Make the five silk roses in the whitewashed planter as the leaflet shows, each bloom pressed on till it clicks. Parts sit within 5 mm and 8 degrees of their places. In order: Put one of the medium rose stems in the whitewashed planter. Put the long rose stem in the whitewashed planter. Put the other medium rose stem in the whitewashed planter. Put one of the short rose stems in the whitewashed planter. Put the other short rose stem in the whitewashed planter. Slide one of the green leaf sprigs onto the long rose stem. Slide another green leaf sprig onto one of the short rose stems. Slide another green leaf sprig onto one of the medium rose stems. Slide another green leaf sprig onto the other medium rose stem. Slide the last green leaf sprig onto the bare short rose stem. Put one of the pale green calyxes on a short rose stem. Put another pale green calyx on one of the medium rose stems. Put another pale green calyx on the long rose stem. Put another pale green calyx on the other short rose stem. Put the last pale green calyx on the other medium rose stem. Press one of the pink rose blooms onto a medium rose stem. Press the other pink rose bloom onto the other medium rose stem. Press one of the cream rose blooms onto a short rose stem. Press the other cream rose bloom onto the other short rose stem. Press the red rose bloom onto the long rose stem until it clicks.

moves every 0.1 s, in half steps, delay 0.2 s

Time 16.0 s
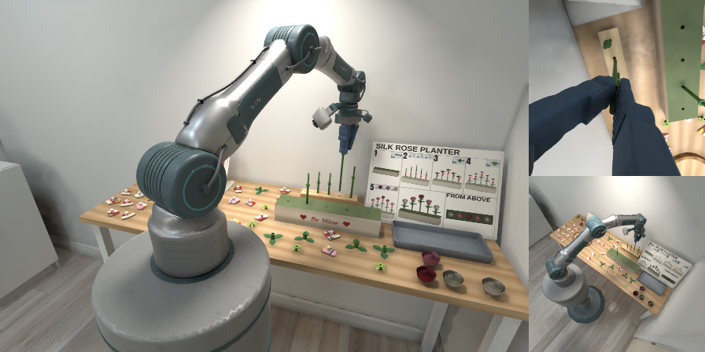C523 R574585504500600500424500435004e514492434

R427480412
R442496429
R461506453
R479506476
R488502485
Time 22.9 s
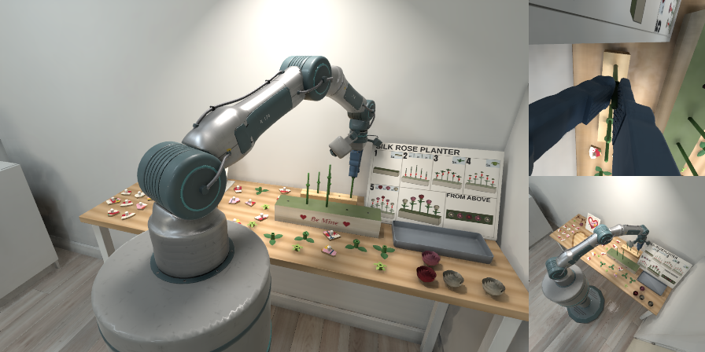C523 R586611503500600500451500413005e524511438

R491422489
R481438458
R468458421
R458470401
R454472404
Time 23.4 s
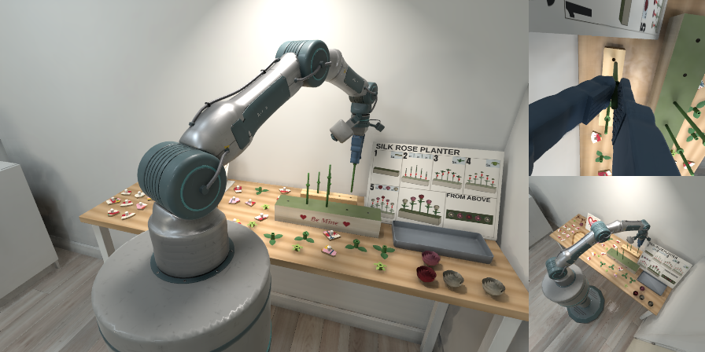C523 R584595498501600500451500413005e520495431

R461484428
R472498451
R484504471
R492502485499500502500
R496498494
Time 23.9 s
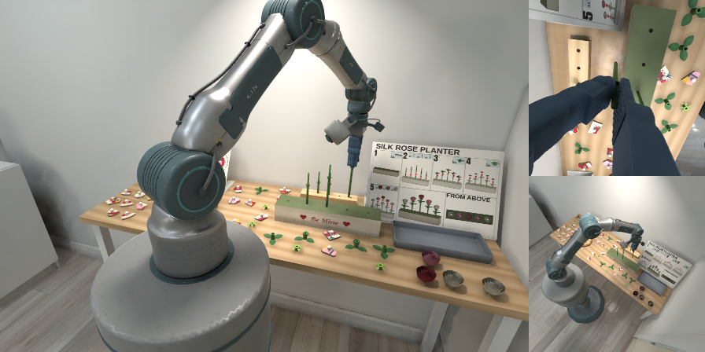C523 R576591479500600500451500413005e514481421

hold
hold
hold
R488500468
R478502440
R478502435
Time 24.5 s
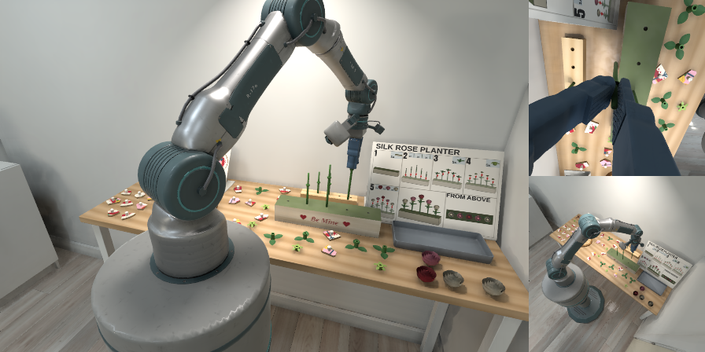C523 R575592477500600500451499413005e514480420

R484502454
R490506473
R493506483
R495512490
R497516495
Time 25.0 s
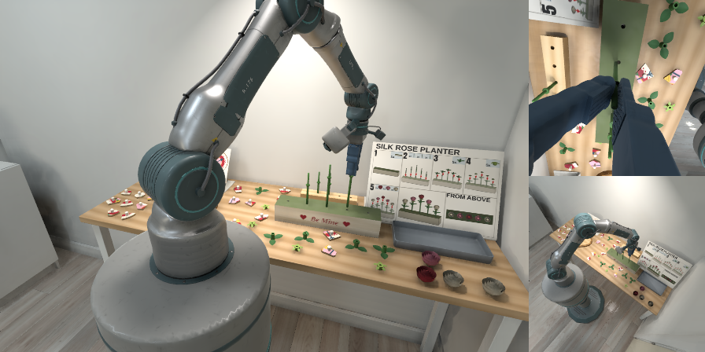C523 R571594466500600500451500413005e512475415

R497514497
hold
hold
hold
R496516499
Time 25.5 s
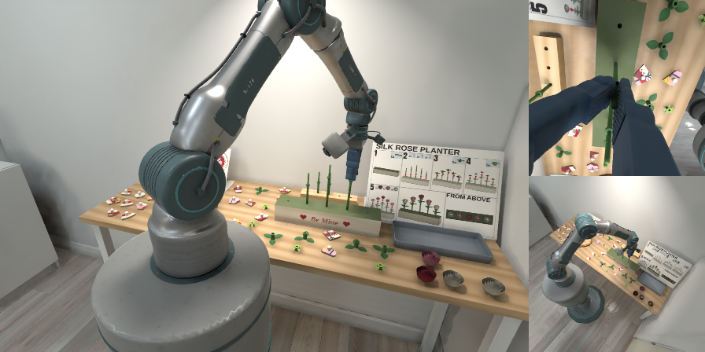C523 R571597466500600500451500413005e513475415

R496538499
R496548499
R494540498500500500514
R494520498500500500511
hold
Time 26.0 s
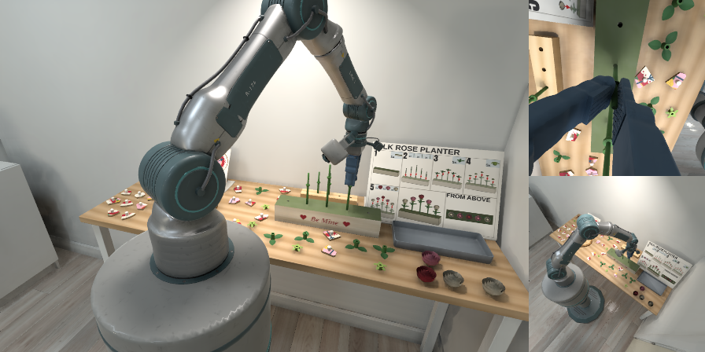C523 R571604466500600500451500413005e515479418

hold
hold
hold
hold
hold
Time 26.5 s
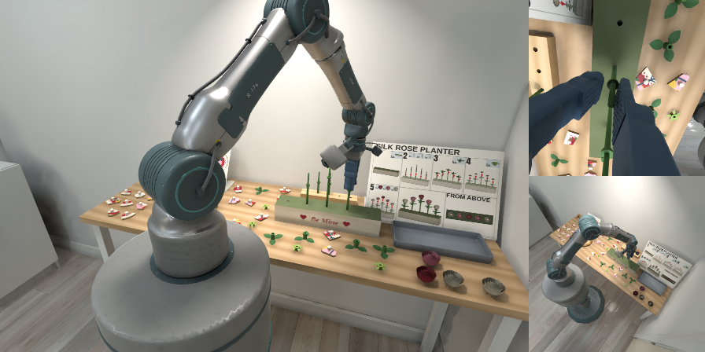C523 R571606466499600500451500413017e516479418

R497474497
R497448495
R497422495
R495418503
R485442539500504500500
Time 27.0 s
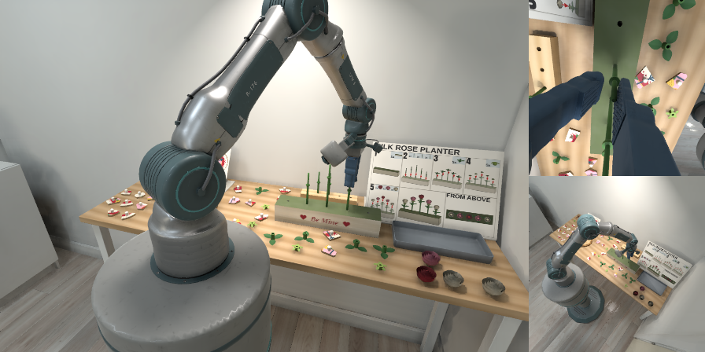C523 R571600465500600500451500413017e513475415

R471478579498510499500
R459510609498512499500
R456524616500510500500
R455530614502510501500
R454534609502510501500
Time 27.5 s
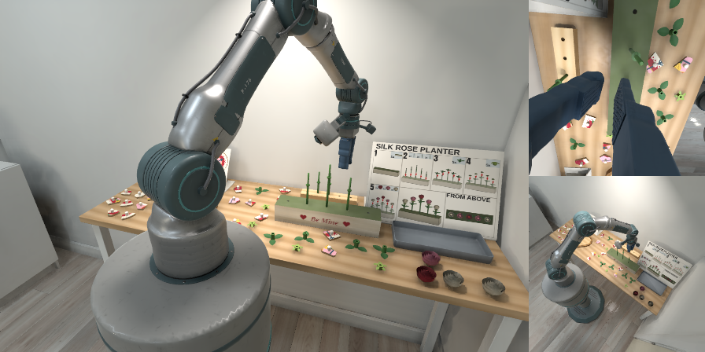C523 R565592482500600499446499416017e509479424

R454540609503510499500
R458544606503510499500
R469544580502510501500
R481540549502508501500
R491528520
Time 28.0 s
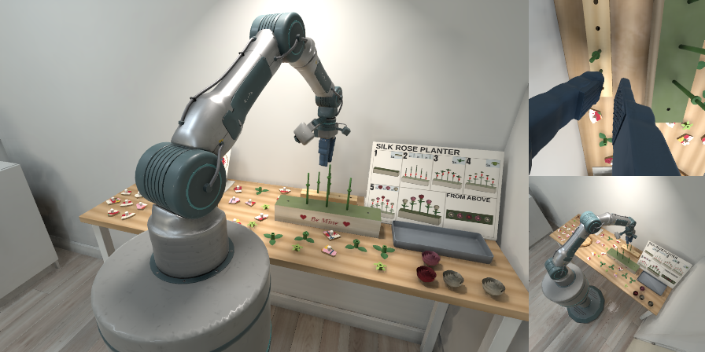C523 R555602509500600499438499421017e507494441

R494514506
R495502503
hold
hold
hold
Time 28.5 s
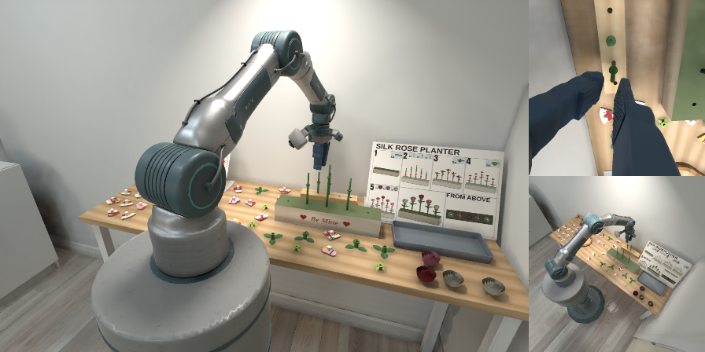C523 R553607514500600500436499423017e507498443

R502518494
R504536493
R503550492
R501548496
R499542497
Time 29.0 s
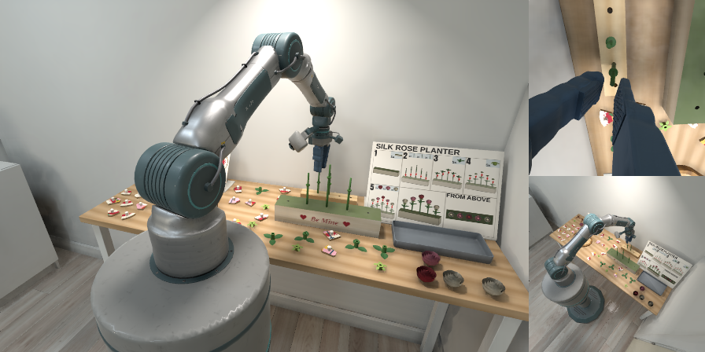C523 R554612513500600500436499423017e509501444

R499534497501500498493
R497518501
R499506502
R499498502
hold
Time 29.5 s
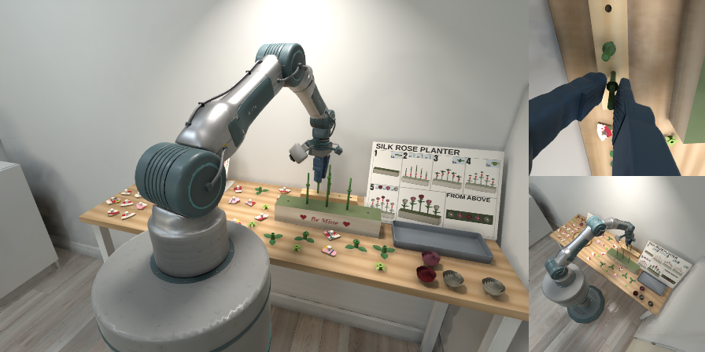C523 R554621514500600500436500423010e510505446

hold
R498496499500500500490
hold
hold
hold
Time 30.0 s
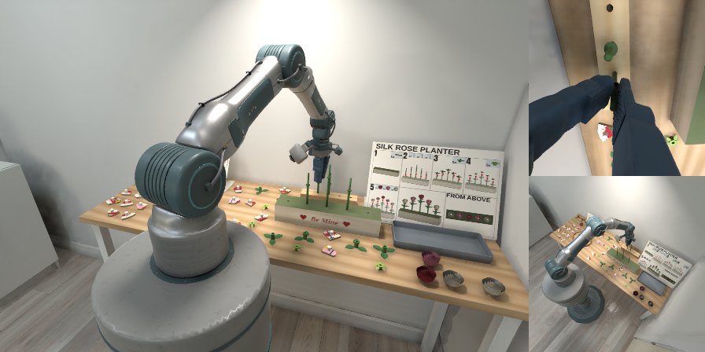C523 R554622514500600500436500423005e510505446

hold
hold
R496462499
R496428499
R492402497
R482410492
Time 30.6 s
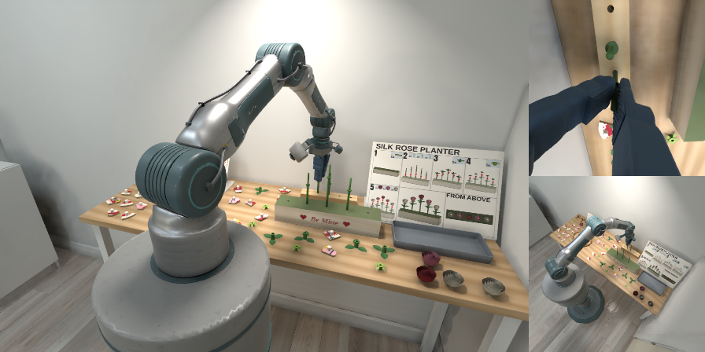C523 R554615514500600500436500423005e509501445

R448436472
R409466446
R385482429
R387486430
R409494444
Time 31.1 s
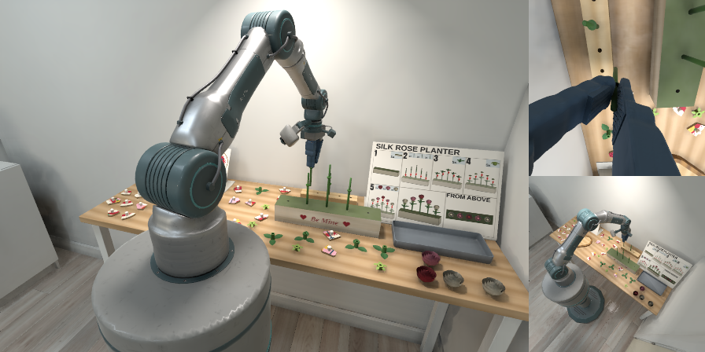C523 R536601503501600501436501423005e498483436

R436504459
R463506477
R483502488
R493496496
hold
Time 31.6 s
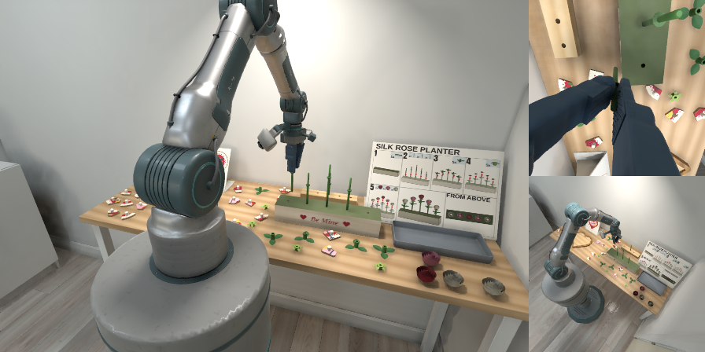C523 R524602496500600500436500423005e491475431

hold
hold
R489500471
R479502444
R479504438
R484508454
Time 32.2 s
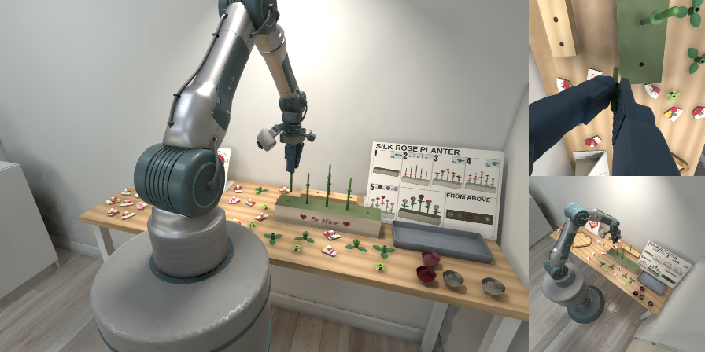C523 R523602493500600500436500423005e490472429

R491510471
R493510483
R495512490
R497516495
R499512497
